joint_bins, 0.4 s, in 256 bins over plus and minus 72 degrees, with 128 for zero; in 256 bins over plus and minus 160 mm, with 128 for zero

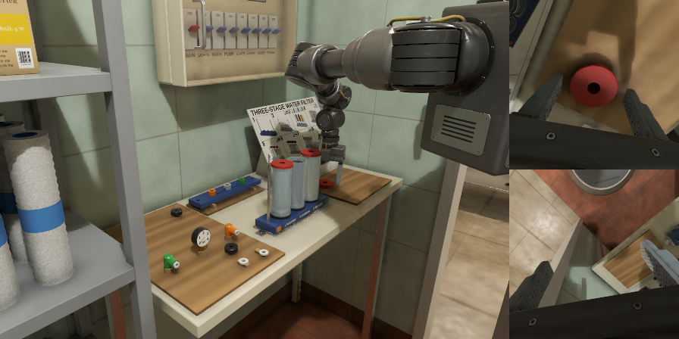R joints 139 24 -85 138 -66 47 -142, 291 -126 422, 0 0 -100, 0 100 0, 110. L joints 86 8 -116 68 -64 6 -68, 587 122 28, 0 0 -100, -66 -75 0, 76. Torso joints 756. Base. Camera -445 726 481, 89 -30 -34, -31 -95 1

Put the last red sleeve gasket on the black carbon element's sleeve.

128 128 128 128 128 128 128 255 127 128 128 127 129 128 127 177 128 128 128 128
